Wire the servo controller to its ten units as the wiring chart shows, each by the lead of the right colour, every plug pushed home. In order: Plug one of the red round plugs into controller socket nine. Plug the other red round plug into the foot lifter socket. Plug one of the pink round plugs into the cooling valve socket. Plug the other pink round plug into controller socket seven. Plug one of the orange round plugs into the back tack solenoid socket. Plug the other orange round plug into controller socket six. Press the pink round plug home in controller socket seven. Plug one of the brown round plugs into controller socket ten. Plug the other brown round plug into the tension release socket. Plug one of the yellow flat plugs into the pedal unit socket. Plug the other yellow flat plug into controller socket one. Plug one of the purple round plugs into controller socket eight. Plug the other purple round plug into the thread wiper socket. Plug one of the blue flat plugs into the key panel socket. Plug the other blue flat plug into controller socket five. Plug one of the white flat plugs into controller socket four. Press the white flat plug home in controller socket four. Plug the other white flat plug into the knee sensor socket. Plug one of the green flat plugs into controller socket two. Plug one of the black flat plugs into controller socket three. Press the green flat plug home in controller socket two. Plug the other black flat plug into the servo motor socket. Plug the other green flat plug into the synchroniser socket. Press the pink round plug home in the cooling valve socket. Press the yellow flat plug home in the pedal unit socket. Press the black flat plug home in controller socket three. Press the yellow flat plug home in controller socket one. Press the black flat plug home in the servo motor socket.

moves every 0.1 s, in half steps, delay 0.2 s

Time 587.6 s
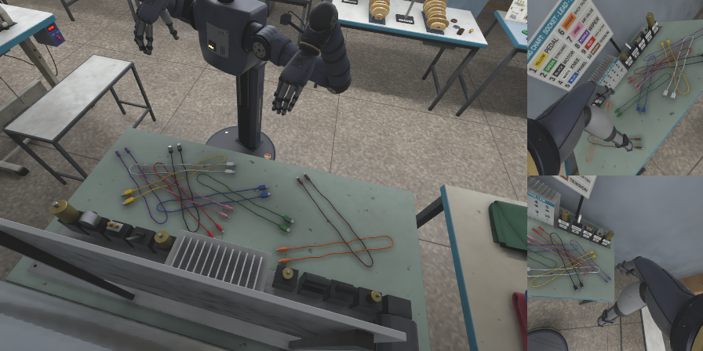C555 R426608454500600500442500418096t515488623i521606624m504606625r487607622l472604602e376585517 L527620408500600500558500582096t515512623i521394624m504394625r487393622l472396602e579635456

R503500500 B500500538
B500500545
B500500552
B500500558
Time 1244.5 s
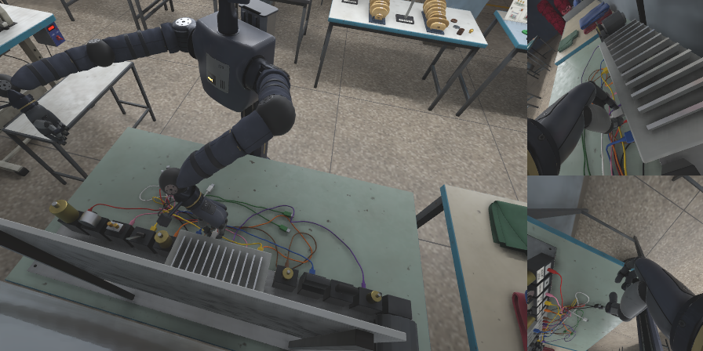C555 R331676406584534458469594515011t518529607i518565608m506543574r490541566l478540559e355635481 L472685323496599484403499522004t514466625i516440626m507454563r490457556l478458551e513600364

L499500496
L497500494
L500500500t503482494i503519493
Lt504479493i504522492
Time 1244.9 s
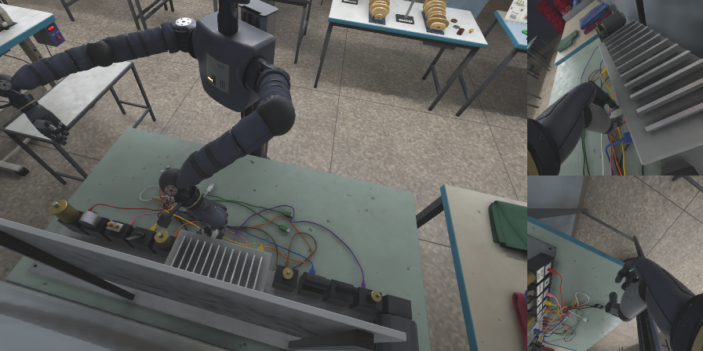C555 R331676406584534458469594515011t518529607i518565608m506543574r490541566l478540559e355635481 L472685323496599485403499522004t513466625i516439626m507454563r490457556l478458551e513600364

Li503522492
hold
Lt503481493
hold
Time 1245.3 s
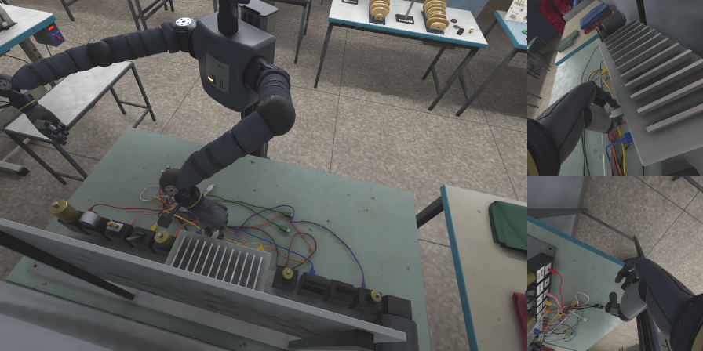C555 R331676406584534458469594515011t518529607i518565608m506543574r490541566l478540559e355635481 L472685323496599484403499522003t513465625i516439627m507454563r490457556l478458551e513600364

Li504521492
Lt502485495i503517494
hold
hold
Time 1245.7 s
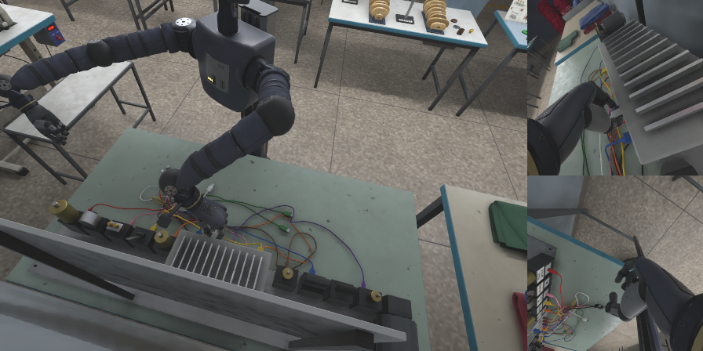C555 R331676406584534458469594515011t518529607i518565608m506543574r490541566l478540559e355635481 L472685323496599484403499522004t513465625i516439626m507455563r490457556l478458551e513600364

hold
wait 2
Lt502483495i503517494
L499498496t502482494i503518493
L496498490i503519493
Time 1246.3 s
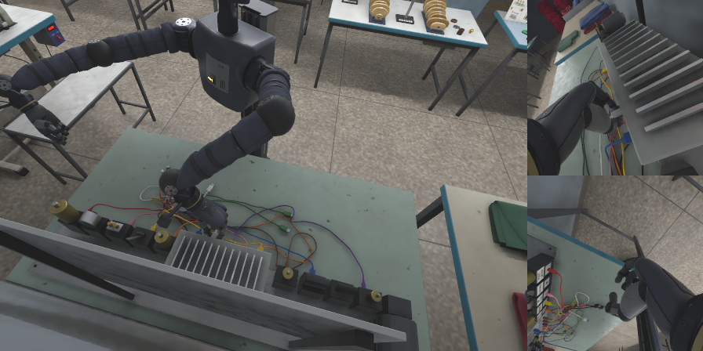C555 R331676406584534458469594515011t518529607i518565608m506543574r490541566l478540559e355635481 L472685323496599484403499522004t513466625i516440626m507455563r490457556l478458551e513600364

L496500487t503480493i503520492
L496500487t504477492i504523491
L494500489t505474490i505527489
L496498490500500500500t506471488i506529487
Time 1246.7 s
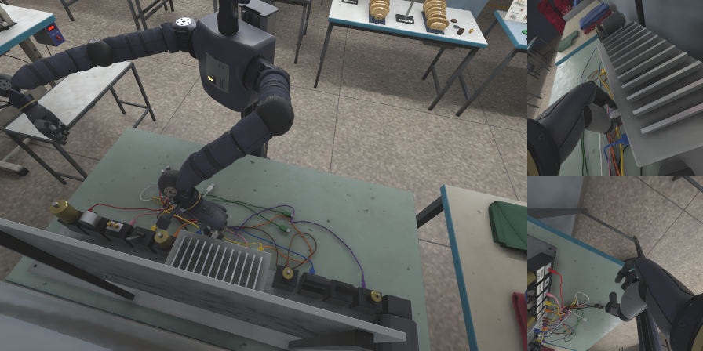C555 R331676406584534458469594515011t518529607i518565608m506543574r490541566l478540559e355635481 L472685321496599485402499522004t512466625i515440626m507455563r490457556l478458551e512601364

L496498490t507469486i506532484
L494500489t508466485i507535482
L496500487
L494498486
